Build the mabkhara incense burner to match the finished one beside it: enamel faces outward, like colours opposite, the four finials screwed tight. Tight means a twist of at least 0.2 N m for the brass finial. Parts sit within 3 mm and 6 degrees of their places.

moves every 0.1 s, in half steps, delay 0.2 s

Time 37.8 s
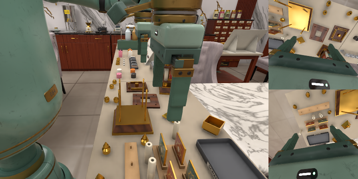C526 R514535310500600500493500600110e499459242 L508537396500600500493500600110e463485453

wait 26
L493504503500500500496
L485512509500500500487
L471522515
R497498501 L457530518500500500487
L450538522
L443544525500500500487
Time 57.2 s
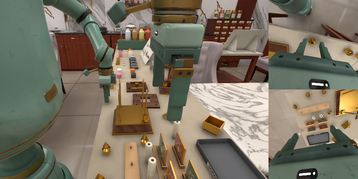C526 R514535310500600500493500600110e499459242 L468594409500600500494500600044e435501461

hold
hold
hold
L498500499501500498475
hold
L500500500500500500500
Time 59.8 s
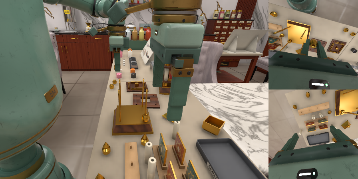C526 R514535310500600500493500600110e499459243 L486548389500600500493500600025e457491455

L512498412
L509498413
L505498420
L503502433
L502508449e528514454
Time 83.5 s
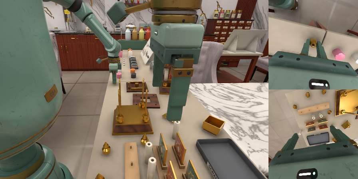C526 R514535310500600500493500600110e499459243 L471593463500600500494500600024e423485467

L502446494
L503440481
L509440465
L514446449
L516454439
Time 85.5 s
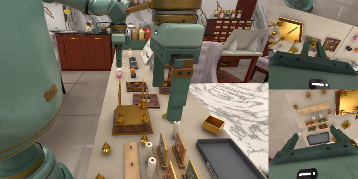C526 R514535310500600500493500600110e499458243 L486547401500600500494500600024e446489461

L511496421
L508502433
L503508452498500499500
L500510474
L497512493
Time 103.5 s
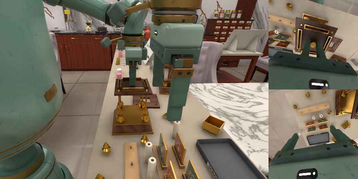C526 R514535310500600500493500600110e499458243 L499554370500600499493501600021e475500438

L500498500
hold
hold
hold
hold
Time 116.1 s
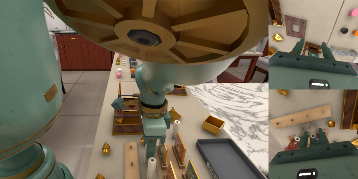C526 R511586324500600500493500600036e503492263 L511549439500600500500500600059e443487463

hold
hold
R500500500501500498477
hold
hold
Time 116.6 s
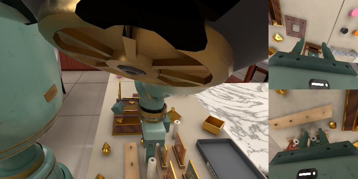C526 R511587323500600500493500600034e502493263 L511549439500600500500500600059e443487463

hold
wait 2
R500488500
R500474500
R500456500
R497440501
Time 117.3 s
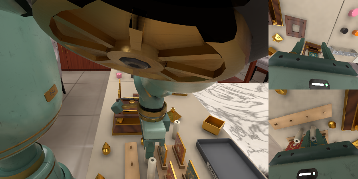C526 R511584323501600500493500600019e503491262 L511549439500600500500500600059e443487463

R498428499499500502500
R499420502
R500420512
R502422523
R500430540
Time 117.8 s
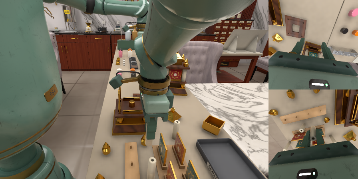C526 R511565325500600500493500600019e504478260 L511549439500600500500500600059e443487463

R497436555
R499436564
R498438568
R496446569e496482557
R496454569
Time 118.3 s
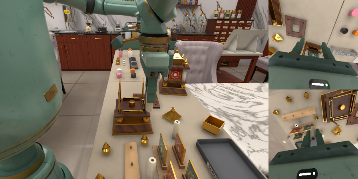C526 R511546340500600500493500600019e504468272 L511549439500600500500500600059e443487463

R497468574
R498484580
R499496585
R500502588
R500504588
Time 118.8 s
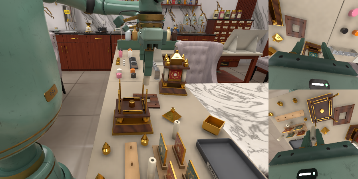C526 R510539361499600499493501600019e501467292 L511549439500600500500500600059e443487463

R500504584
R499506567e468548563
R499506535e485568526
R502506508
hold
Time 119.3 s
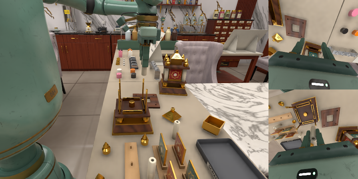C526 R510540381499600500493500600019e492477311 L511549440500600500500500600059e443487463

hold
hold
hold
R501498496 B500501500
R500498493 B500503500
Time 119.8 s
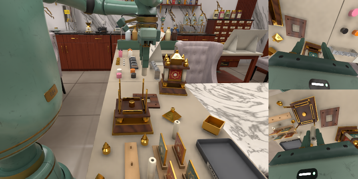C526 R510541381500600500493500600019e492478311 L511549439500600500500500600059e443487463

R499500490 B500505500
R500500486 B500507500
R500500481 B500509500
R500498478e513506477 B500510500
R502498475 B500512500
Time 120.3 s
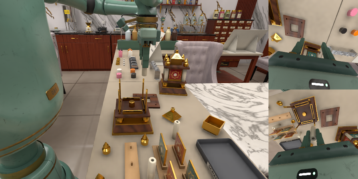C526 R510541380500600500493500600019e495478310 L511549443500600500500500600059e442487466

R501500472 B500514500
R500500471 B500515500
R500498471 B500515500
R502498468 B500515500
R502500468 B500515500
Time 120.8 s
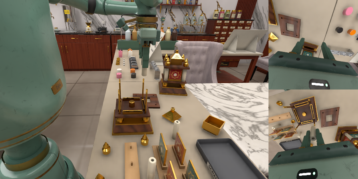C526 R510541381500600500493500600019e498479309 L510549450500600500500500600059e442487473

R502500468 B500515500
R500500471 B500515500
R500500474 B500514500
R501498472 B500513500
R500498474 B500512500
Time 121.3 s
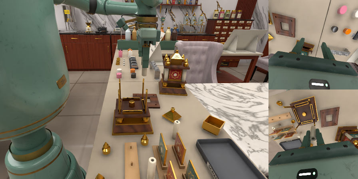C526 R510541381500600500493500600019e500478309 L510549458500600500500500600059e441487481

R500500478 B500510500
R499500483 B500509500
R502498487 B500507500
R499498490 B500505500
hold
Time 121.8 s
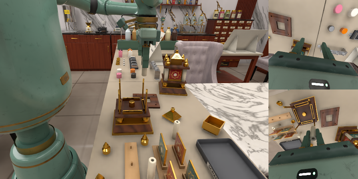C526 R510541381500600500493500600019e501478309 L509549464500600500500500600059e441487487

hold
hold
R498506503
R497512508
R497512508
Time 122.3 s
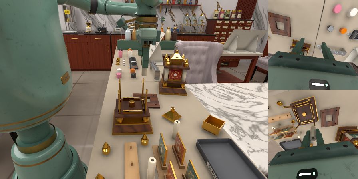C526 R510541381500600500493500600019e501478309 L509549464500600500500500600059e441487487

R497510505
hold
hold
hold
hold
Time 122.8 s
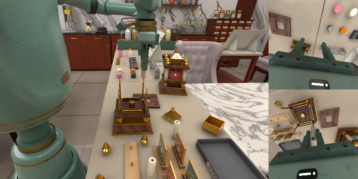C526 R510544382500600500493500600019e501480311 L509549464500600500500500600059e441487487

hold
R500500500
R502502501
R500504500
R500504500
R501506498
R501506498
R501508498
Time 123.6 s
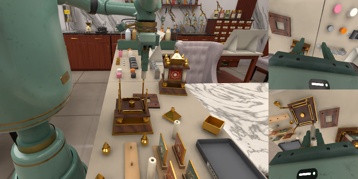C526 R510545382500600500493500600019e501480311 L509549464500600500500500600059e441487487

R500510500
R500510500
R500510500
R498510499
R498510499
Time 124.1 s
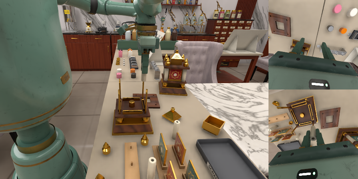C526 R510547382500600500493500600019e501482311 L509549464500600500500500600059e441487487

R500510500
R500510500
R498510499
R498510499
R498510499
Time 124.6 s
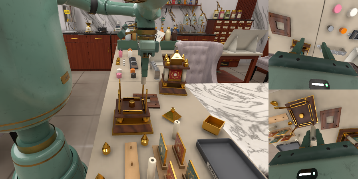C526 R510551382500600500493500600019e501484311 L509549464500600500500500600059e441487487

R498510499
R498510499
R500510500
R500510500
R498510499
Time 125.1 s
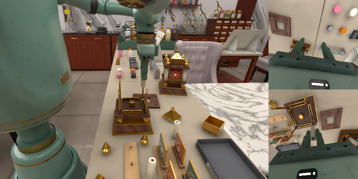C526 R510554382500600500493500600019e500485311 L509549464500600500500500600059e441487487

R498510499
R498510499
R499510502
R500508500
R498508499
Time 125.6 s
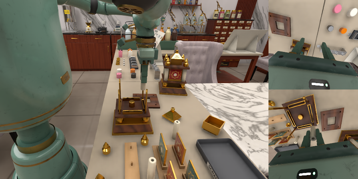C526 R510557382500600500493500600019e500487312 L509549464500600500500500600059e441487487

R498510499
R500510500
R500510500
R498510499
R498510499
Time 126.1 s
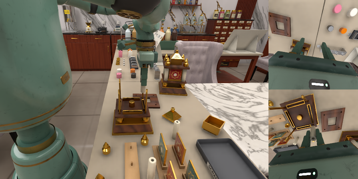C526 R510560382500600500493500600019e499489312 L509549464500600500500500600059e441487487

R500510500
R500510500
R498510499
R498510499
R500510500
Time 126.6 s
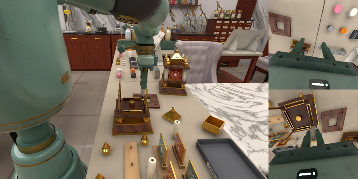C526 R510563382500600500493500600019e499491312 L509549464500600500500500600059e441487487

R500510500
R498510499
R498510499
R500510500
R500510500
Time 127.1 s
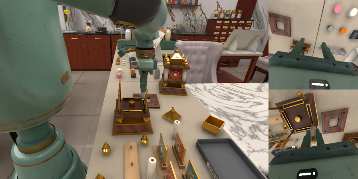C526 R510566382500600500493500600019e498493313 L509549464500600500500500600059e441487487

R498510499
R498506499
hold
hold
R500500500500500500516
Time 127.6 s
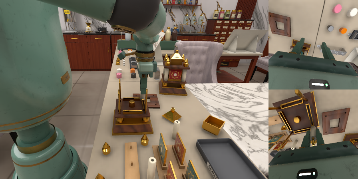C526 R510568382500600500493500600019e498494313 L509549464500600500500500600059e441487487

hold
hold
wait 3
R499488497
R501476498e503492495
R502458501
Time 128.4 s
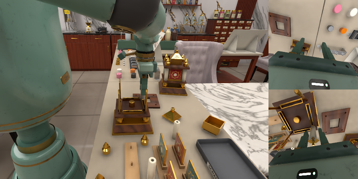C526 R510568382500600500493500600035e498493313 L509549464500600500500500600059e441487487

R502440501500500500504
R501428496
R497430486500500500497
R499450466
R500474445
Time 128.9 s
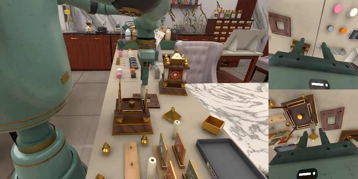C526 R510553381500600500493500600039e501484310 L509549464500600500500500600059e441487487

R501490429e509496432
R501500422
R500504416
R502506413
R502508413
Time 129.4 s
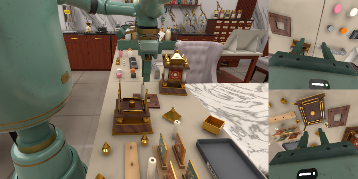C526 R511548364500600501493499600036e503481290 L509549464500600500500500600059e441487487

R502510413
R502518413e482510421
R503526416
R502536420
R503540423
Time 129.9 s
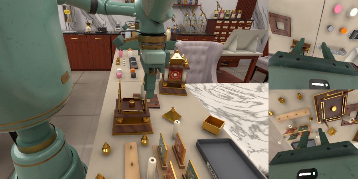C526 R511552340500600501493499600036e499483268 L509549464500600500500500600059e441487487

R499540421
R498540420
R502542425
R503546437
R504548462
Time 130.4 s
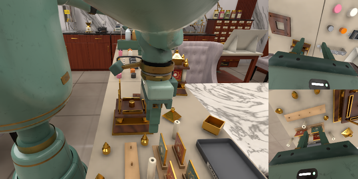C526 R512563318500600500493500600036e490486251 L509549464500600500500500600059e441487487

R503548485
R502536497
R498522499
R498510499
hold
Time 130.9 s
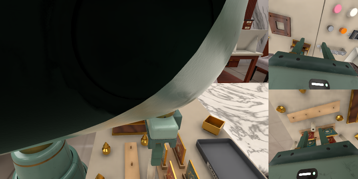C526 R513575311500600500493500600036e488491249 L509549464500600500500500600059e441487487

hold
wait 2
R499506502
R499514502
R499526502
R499532502
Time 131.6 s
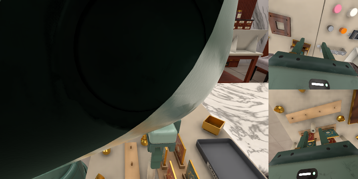C526 R513577311500600500493500600036e488492250 L509549464500600500500500600059e441487487

R499536502
R500534500
R498524499
R498514499
R498506499
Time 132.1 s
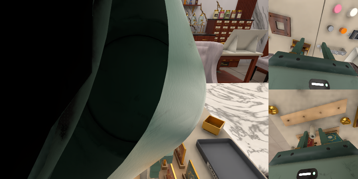C526 R513586312500600500493500600036e488497252 L509549464500600500500500600059e441487487

hold
hold
hold
R498500499500500500477
hold
hold
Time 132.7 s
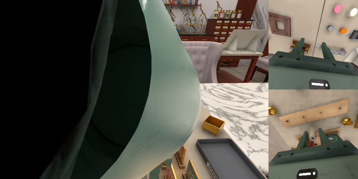C526 R512587311500600500493500600021e488498252 L509549464500600500500500600059e441487487

R500498500
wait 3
R500490500
R499478502
R497460501
R498444499
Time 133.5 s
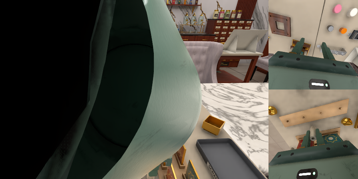C526 R513585311500600500493500600018e488497252 L509549464500600500500500600059e441487487

R498430499
R496424502
R493426510
R490432522
R485442541
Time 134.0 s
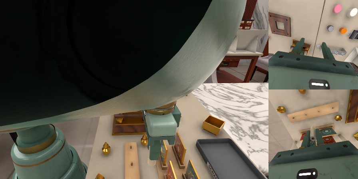C526 R512568312500600500493500600018e488486248 L509549464500600500500500600059e441487487

R481450555
R477454561e524490540
R474454565
R474456565
R472456565
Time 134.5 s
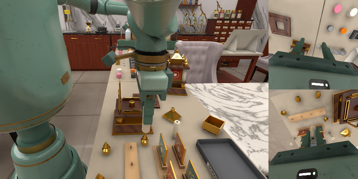C526 R507553325500600500493500600018e494481257 L509549464500600500500500600059e441487487

R473458566
R476460566
R475468567
R475478572
R475488575
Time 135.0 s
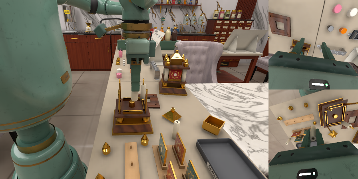C526 R500542343500600500493500600018e501476274 L509549464500600500500500600059e441487487

R475494575
R472498575e507512576
R470500576
R470500576
R470500576
